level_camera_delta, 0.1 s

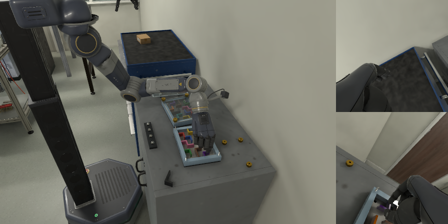R 144 590 568, 3 100 -7, 14 -8 -99, 3, tips 15 33 124, 16 60 125, 6 44 74, -10 40 66, -21 39 60. L -233 260 1325, 0 100 0, -90 0 -45, 96, tips 15 12 123, 21 -106 124, 4 -106 125, -13 -107 122, -28 -104 102. Base. Camera 643, 0 60 80, 100 0 0

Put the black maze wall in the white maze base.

R495477496500490500501t500498500i500502500m500500500r500500500l500500500 L500500500500500500500 B500500500
